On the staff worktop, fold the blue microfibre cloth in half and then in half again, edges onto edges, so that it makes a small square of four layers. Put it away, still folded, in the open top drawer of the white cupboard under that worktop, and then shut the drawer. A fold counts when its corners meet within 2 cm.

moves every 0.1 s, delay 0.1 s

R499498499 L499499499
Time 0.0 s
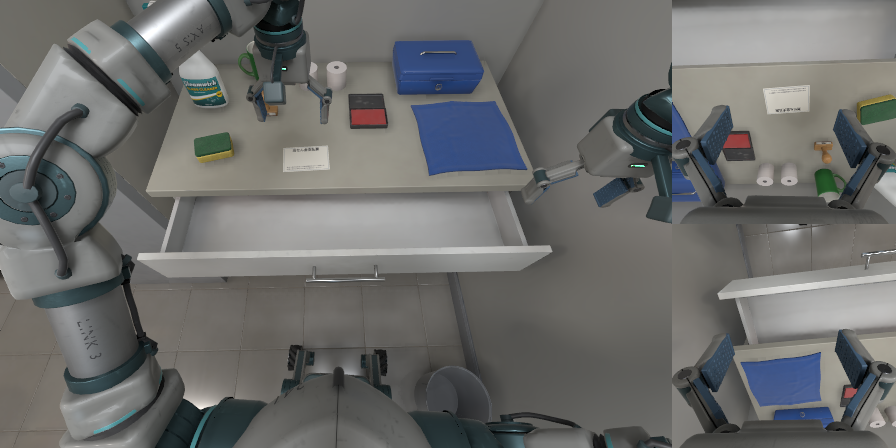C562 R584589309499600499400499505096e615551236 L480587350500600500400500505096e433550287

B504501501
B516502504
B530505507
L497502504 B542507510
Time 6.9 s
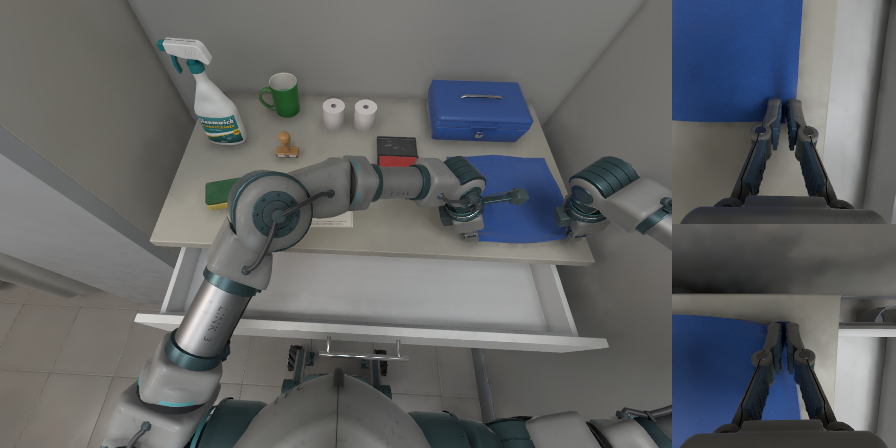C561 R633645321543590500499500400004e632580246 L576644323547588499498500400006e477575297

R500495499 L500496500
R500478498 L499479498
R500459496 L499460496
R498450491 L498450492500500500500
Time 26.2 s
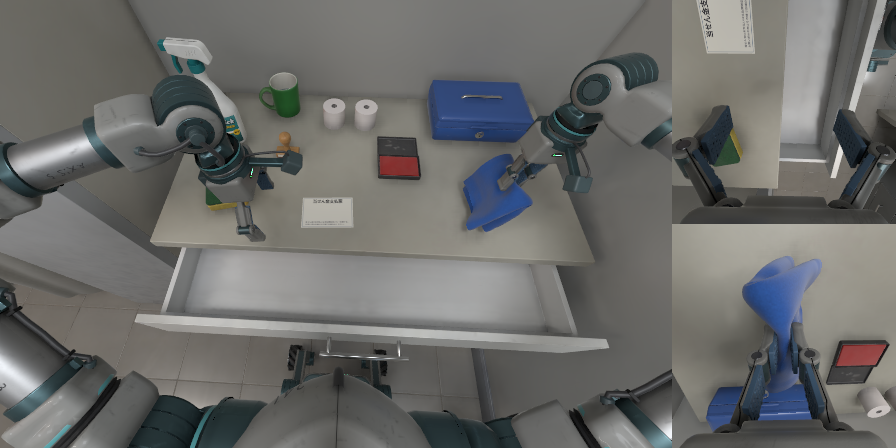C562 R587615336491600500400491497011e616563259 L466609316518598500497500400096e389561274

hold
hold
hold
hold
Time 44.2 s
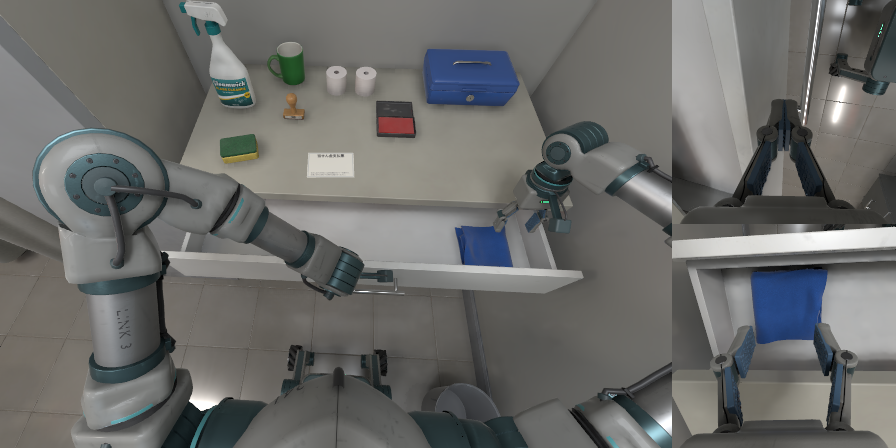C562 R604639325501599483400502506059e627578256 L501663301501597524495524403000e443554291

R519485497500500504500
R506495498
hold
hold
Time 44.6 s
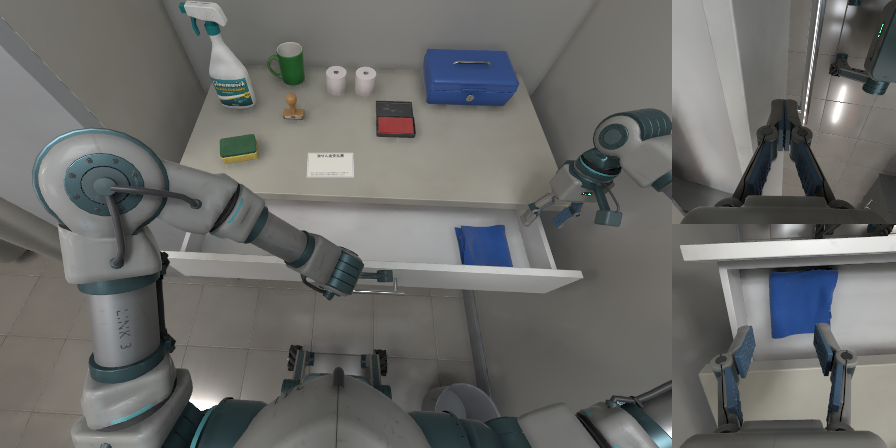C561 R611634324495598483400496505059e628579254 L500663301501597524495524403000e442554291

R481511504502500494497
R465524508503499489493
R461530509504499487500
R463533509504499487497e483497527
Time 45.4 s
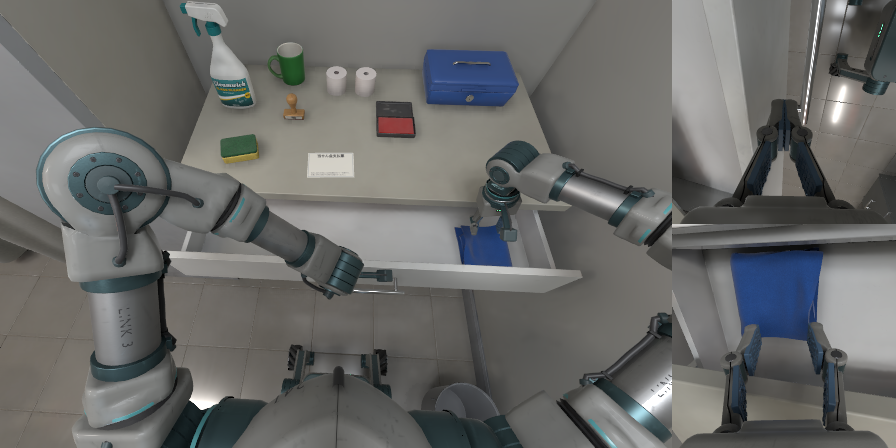C561 R589659331526596491404526504045e614577275 L501664302501597524495524403000e443555292

R492527501503500493500
hold
hold
hold
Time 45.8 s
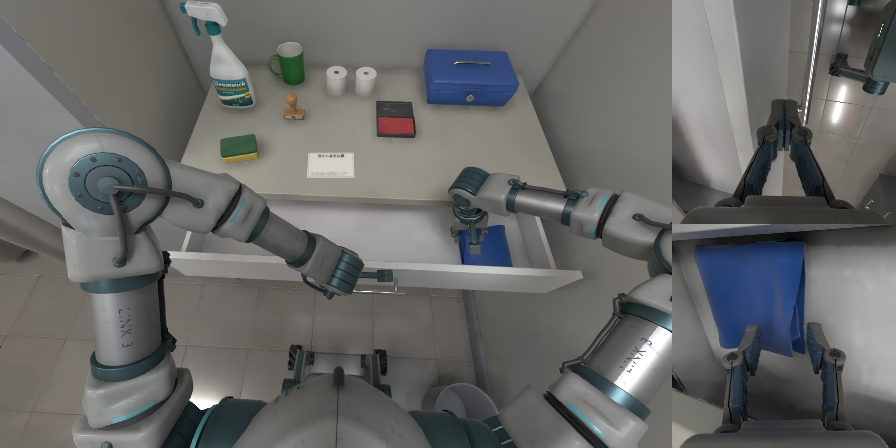C562 R587669331534594494406535505045e611578279 L501664302501597524495524403000e444555291

R500506500501500505497
R499513501501500509500
R500516500501500510497
R500514500501500509489
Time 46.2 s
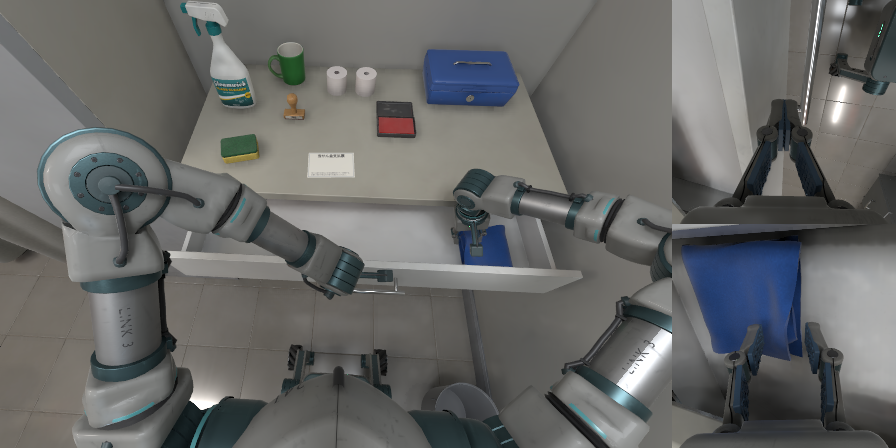C562 R587673331526596495404526506041e615582277 L501664302501597524495524403000e444555291

R501510499501500507500
R503505499500499504490
R504502499
R503502499500500500491
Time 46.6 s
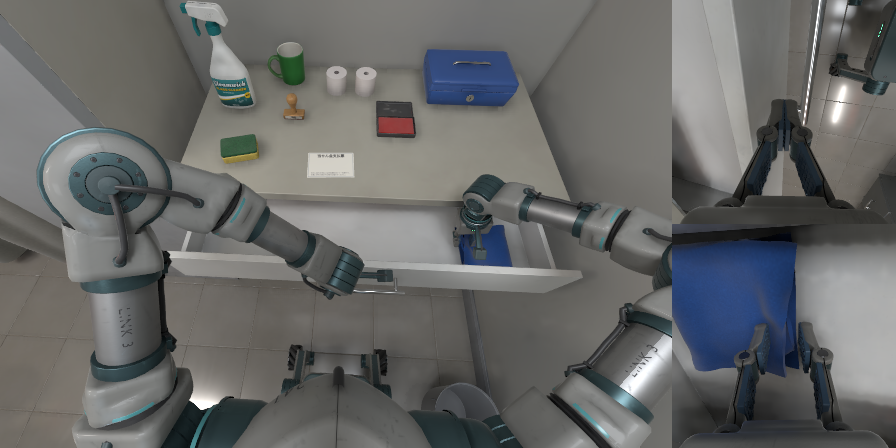C562 R588678332517598495402517505023e617585276 L501664302501597524495524403000e443555292

R504502499
R504501499500500500492
R504500498500500500493
R504499498500500500495
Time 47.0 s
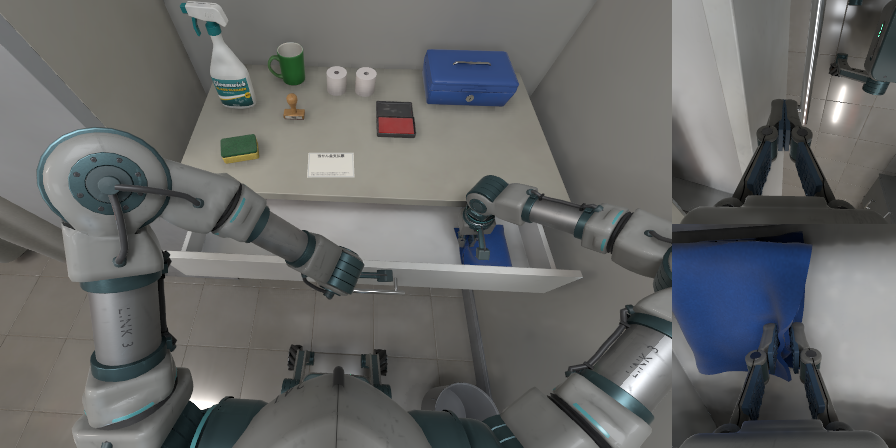C561 R590679332517598496402517505008e618586275 L501664302501597524495524403000e443555292

hold
R501498499500500499500
R501494499500500495500
R501490499500500490500
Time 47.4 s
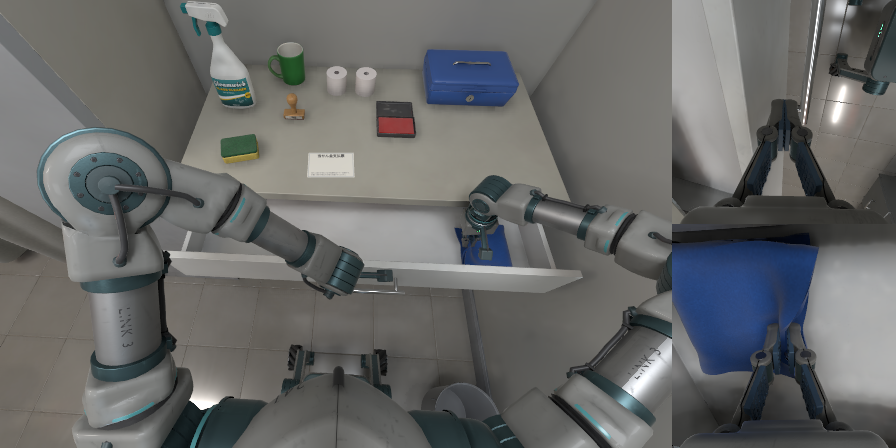C561 R591678332518598496402519505005e618585275 L501664302501597524495524403000e443555292

R502485499499500487500e486492511
R503483498499501486500
R502488499500500490500
R500494499500500496500
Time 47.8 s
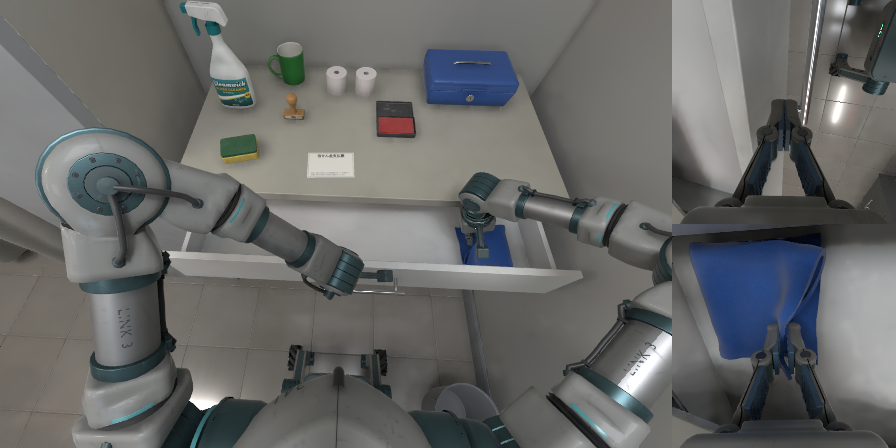C562 R592673331536593495407536505005e613580278 L501664301501597524495524403000e443554291

hold
hold
R501498499500500507500
R502497499501500514500
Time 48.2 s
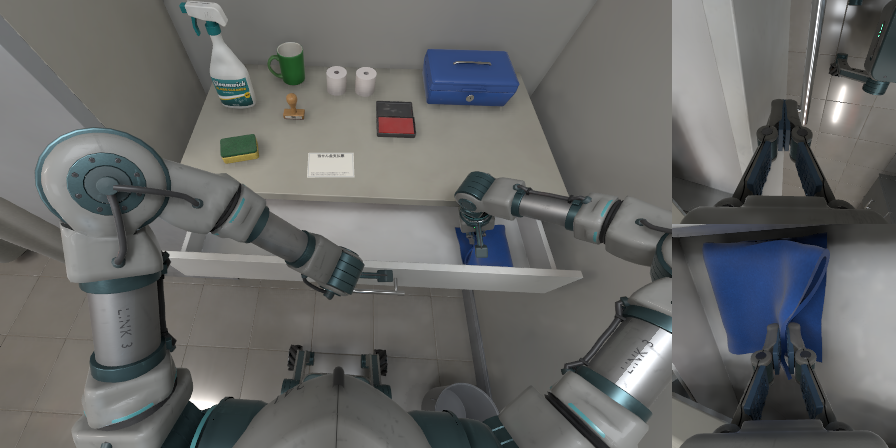C562 R592672331536593495407536505005e614581277 L501664301501597524495524403000e443555291

R503496499501500517500
R503496499501500517500
R502496499501500516500
R502496498501500515500
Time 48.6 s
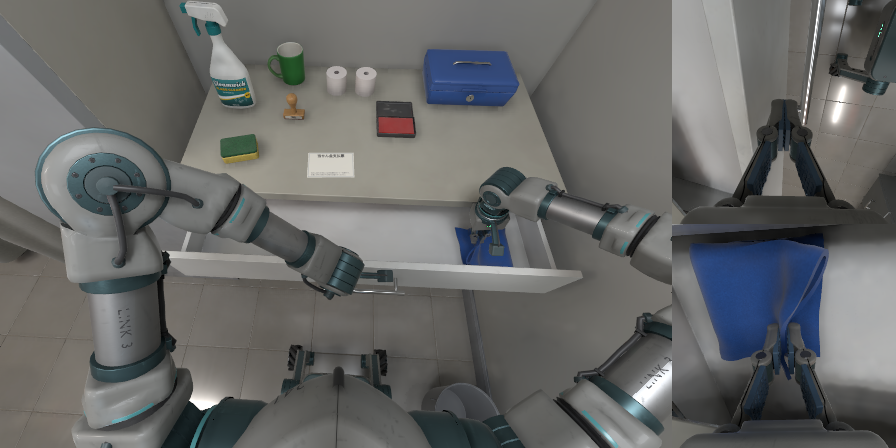C562 R594671331511599496401512506005e624585268 L501664302501597524495524403000e443555291

R501496499501500510500
hold
hold
hold
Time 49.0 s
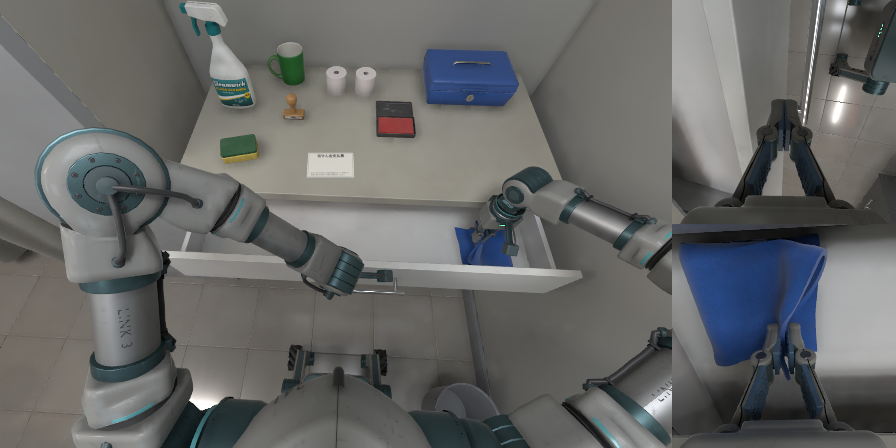C562 R594671331500600497400500506005e626587265 L501664302501597524495524403000e443555291

hold
R507486498
R515476497
R511481498
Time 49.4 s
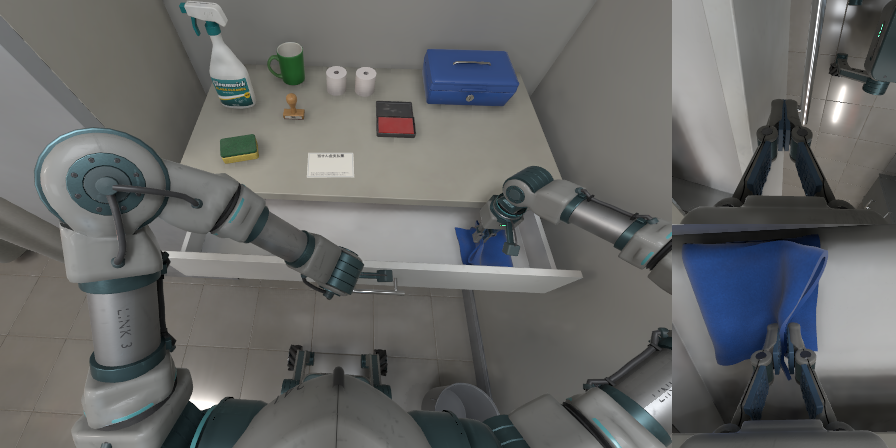C562 R597667331500600497400500506005e628586262 L501664301501597524495524403000e443554291

R503492499
hold
hold
hold
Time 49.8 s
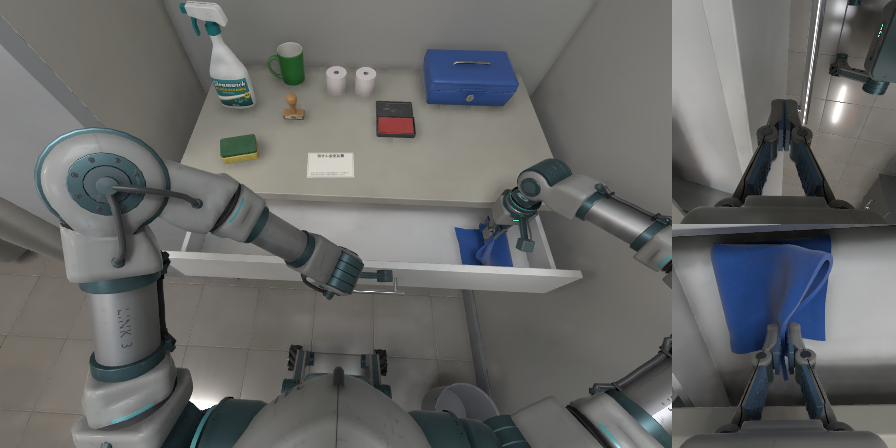C562 R598664331500600497400500506005e627586261 L501664302501597524495524403000e443555291

hold
hold
R498499499500500493500
R497500499499500486500
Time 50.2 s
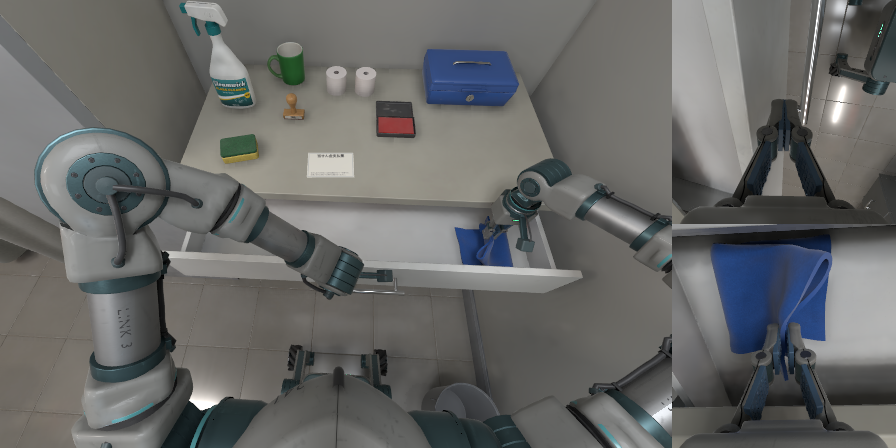C562 R598664331501600497400502506005e626585263 L501664302501597524495524403000e443555291

R496499499499500483500
R496499500499500483500
R497499499499500483500
R496499499499500482500
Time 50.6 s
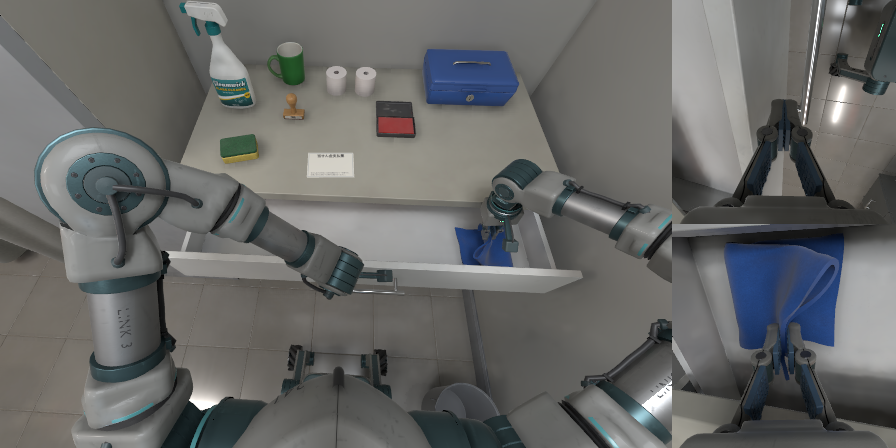C562 R598665331526596495404526505005e618579271 L501664302501597524495524403000e443555291

R496499499499500482500e477495523
R496499500500500484500e481502521
R497499499500500490500e488503514
hold
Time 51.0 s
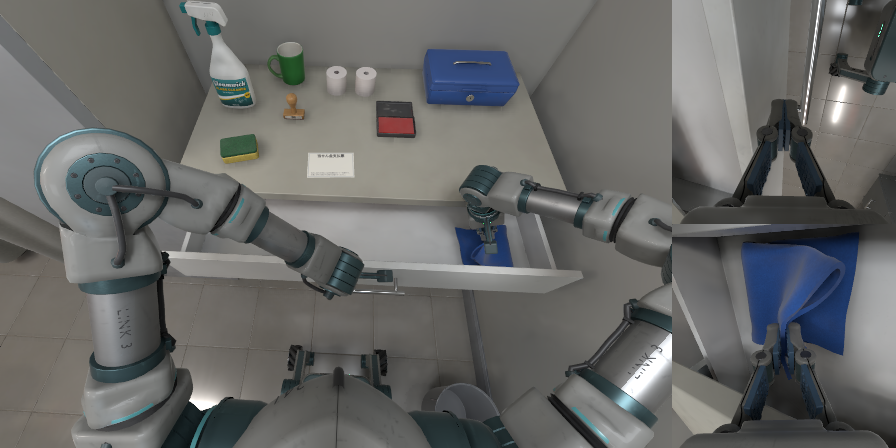C562 R596665331548587494413549505005e611577278 L501664301501597524495524403000e443554291

hold
R500499499
hold
hold
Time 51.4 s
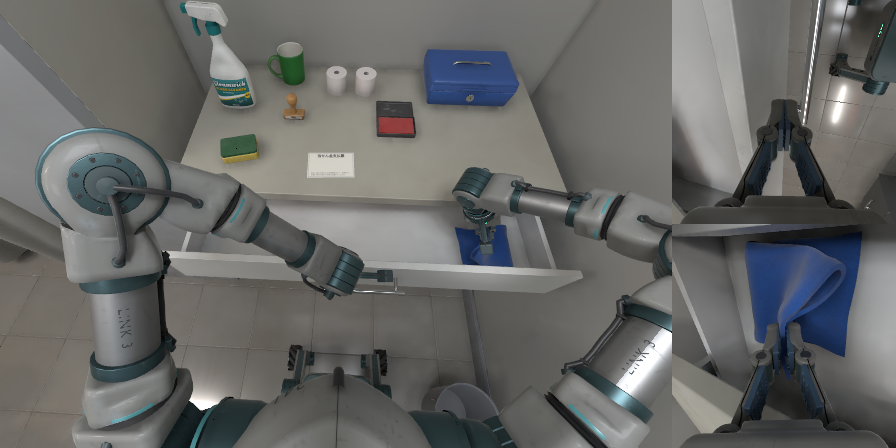C562 R597665331549587494413550505005e611578278 L501664302501597524495524403000e443555291

R501498498500500509500
R502498498501500519500
R503498499502500524500
R502498499502500524500
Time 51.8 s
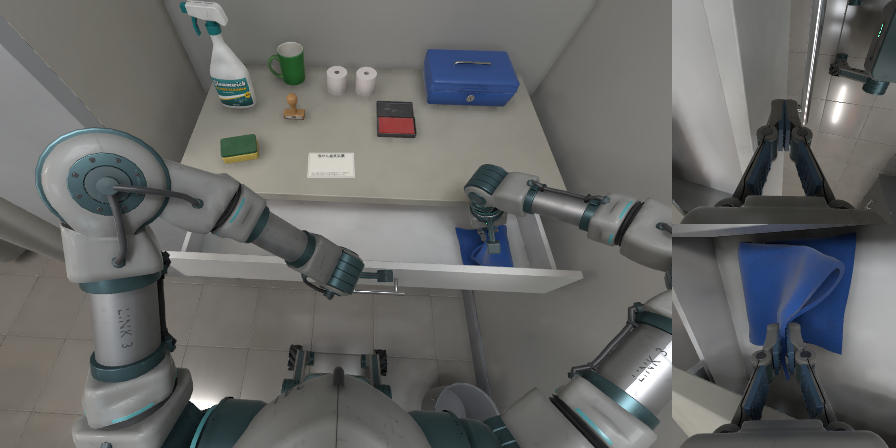C562 R597666331533594495406533505005e620581270 L501664302501597524495524403000e444555291

R502498499501500524500
R502498499501499524500
R502498499501500524500
R501498498502500524500
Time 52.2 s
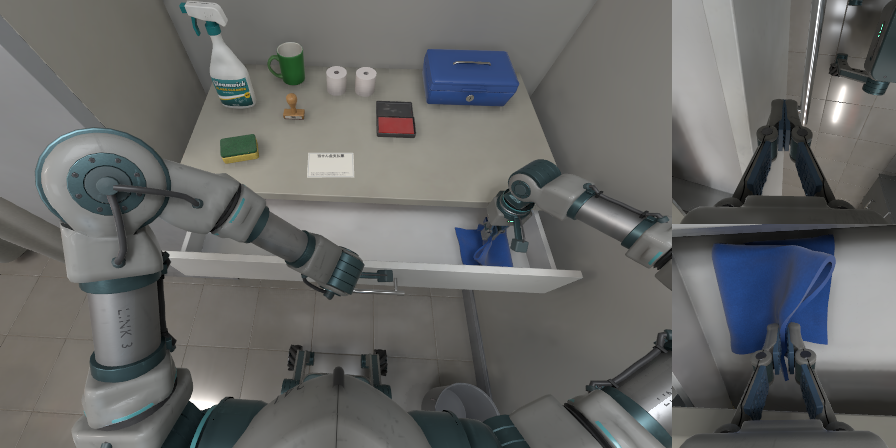C562 R598665331497600497400497505005e629589260 L501664302501597524495524403000e443555291

R501498498502500524500
R501497499501500522500
R500498499501500515500
R498500499501500508519
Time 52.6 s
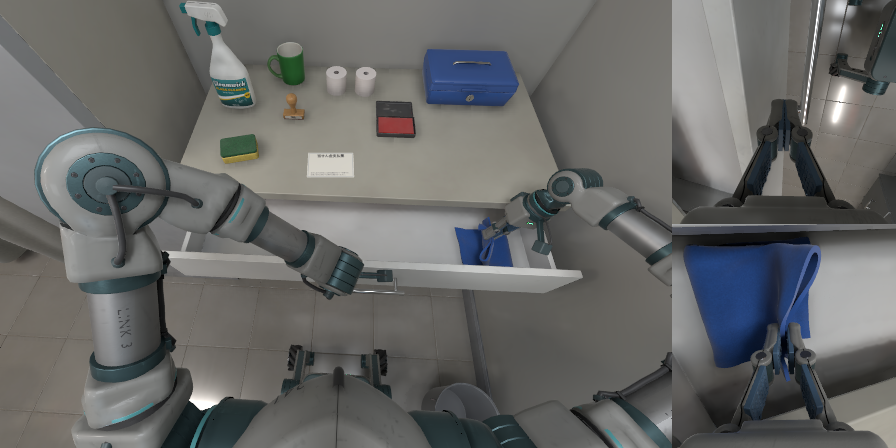C561 R599665331464593498407464505005e634596254 L500664302501597524495524403000e443555291

R494497499500500503500
R490495499499500500540
R487493498500500497500
R486493498500500495500
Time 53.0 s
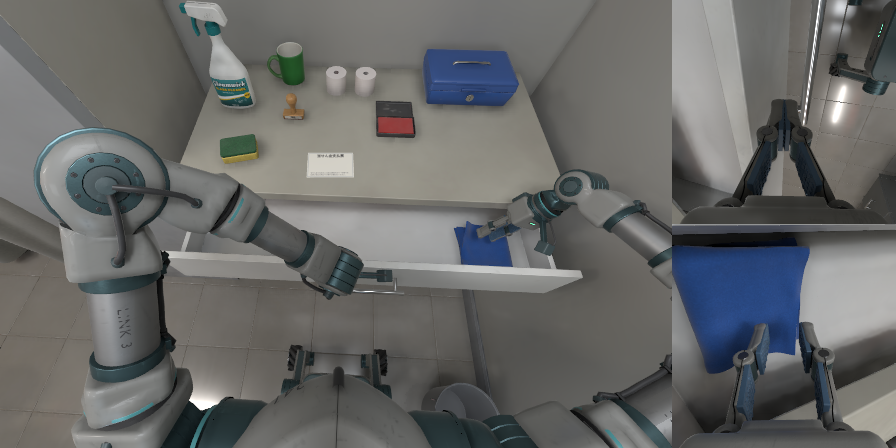C562 R596664331460592498408460505048e633595255 L500664302501597524495524403000e443555291

R490495498
hold
R499498499
hold
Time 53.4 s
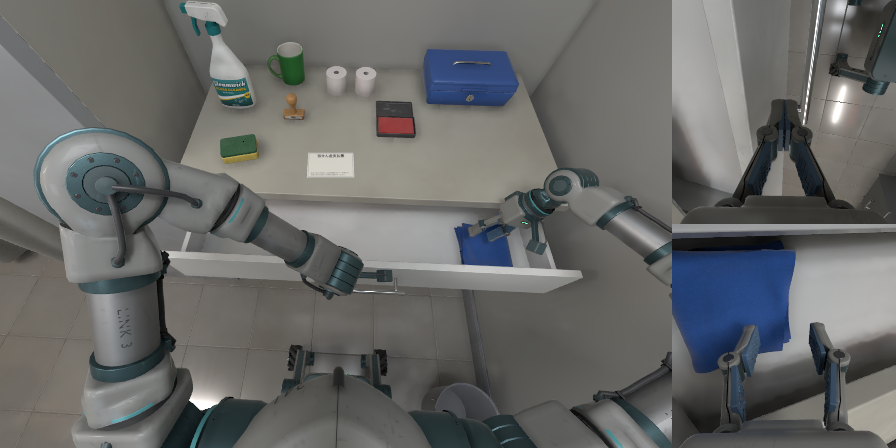C562 R593663331464593498407464505050e633594256 L500664302501597524495524403000e443555291

R499499499500500498497
R495505500500500489500
R490511501499500480497
R487514501499500476500
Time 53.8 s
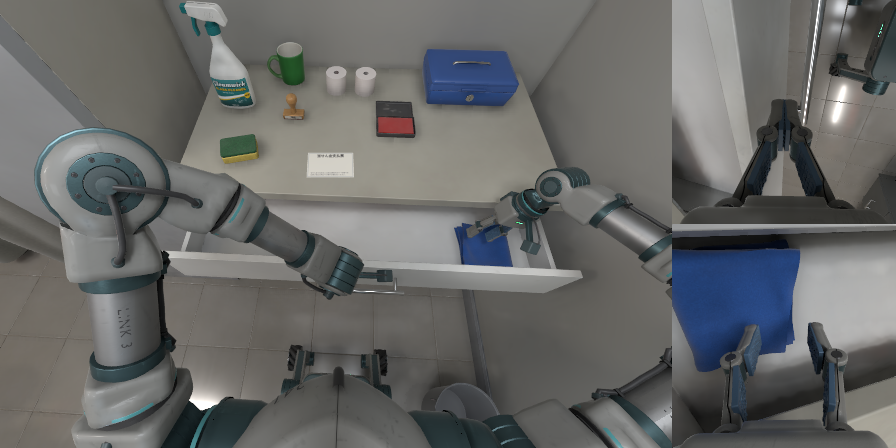C561 R591666331479598497402479505045e629590260 L500664302501597524495524403000e442555292

R487514501499500475497
R488513501499500476500
R489512500500500478500
R493507499500500486500
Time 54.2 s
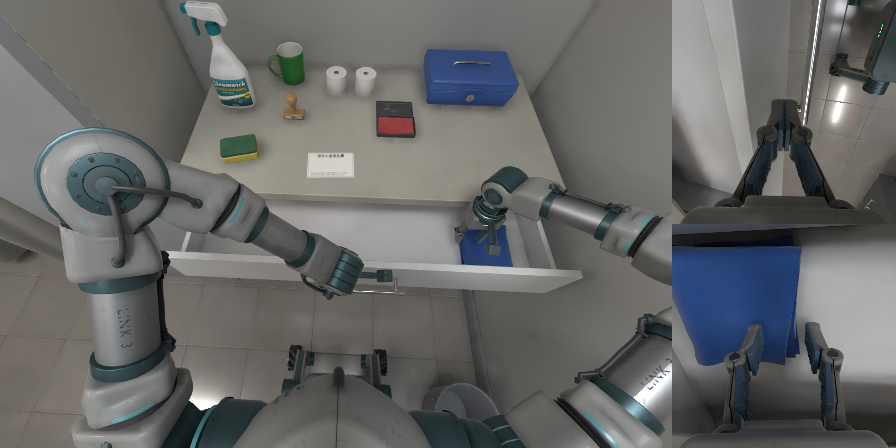C562 R587673332515599496401515505042e617582274 L501664302501597524495524403000e443555291

R497501499
hold
hold
R503502499500500505496
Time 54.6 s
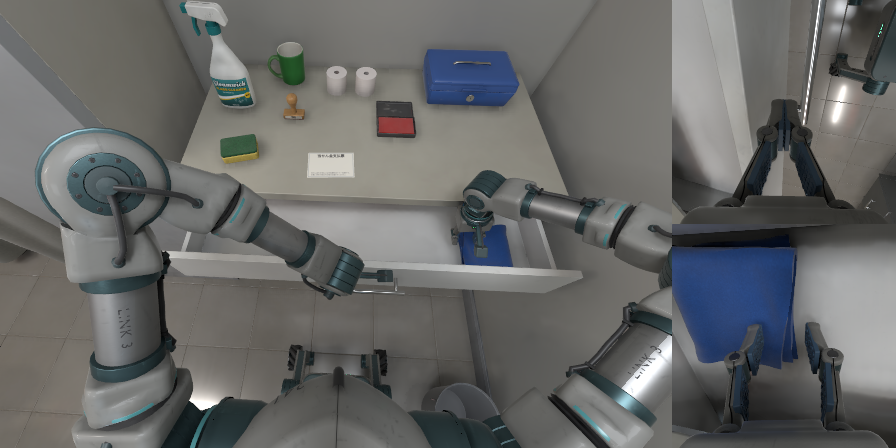C562 R586674332519598496402519505042e616581276 L501664302501597524495524403000e443555291

R506506499500500509493
R506506498501500512500
R504503498501500513494
R504501499501500511500
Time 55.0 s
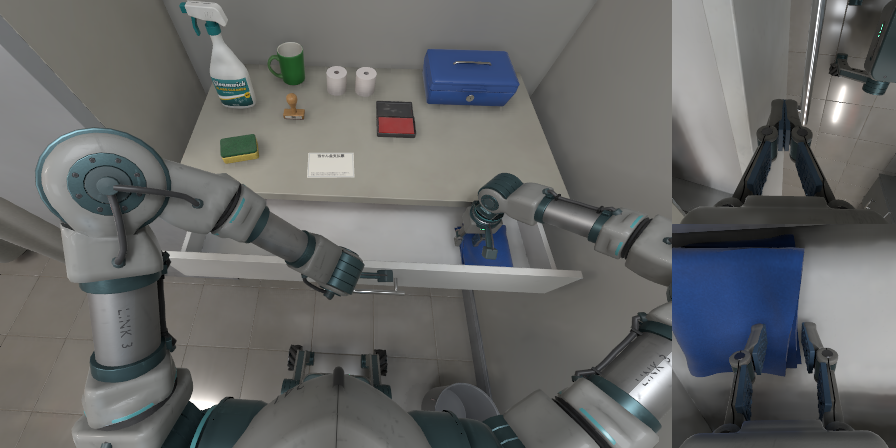C562 R589677331502600496400502505029e622587270 L501664302501597524495524403000e443555291

R503500499501500508490
R503499499500500504490
R503499499500500501490
R504499498
